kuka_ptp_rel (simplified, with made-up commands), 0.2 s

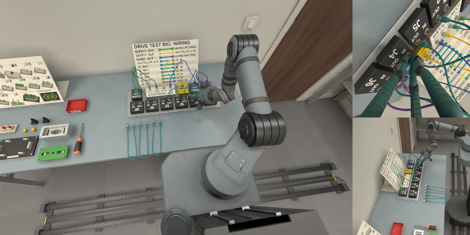R joints 51 -47 71 125 -10 -65 36, 582 -37 77, 57 34 -74, -13 94 33, 17. Torso joints 892. Base. Head -8 62. Camera 1 160 907, 47 -7 -88, -14 -99 0

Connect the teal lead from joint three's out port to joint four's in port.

PTP_REL {A1 -0.30, A2 0.24, A3 1.17, A4 -0.95, A5 -0.02, A6 0.16, A7 0.39}
GRIP(0.0)
